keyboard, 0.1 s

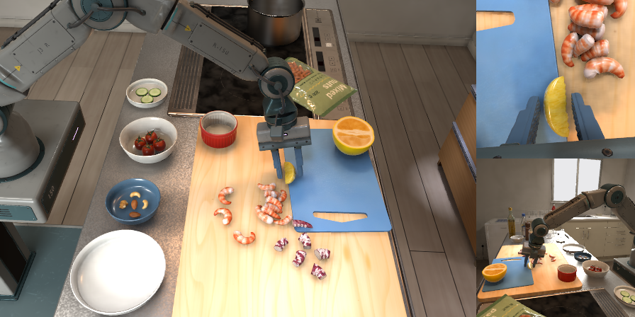R 135 750 666, 21 94 -28, -97 23 2, 33. Camera 1637, 2 73 68, 100 -3 0

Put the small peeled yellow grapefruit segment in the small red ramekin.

> s1 x3
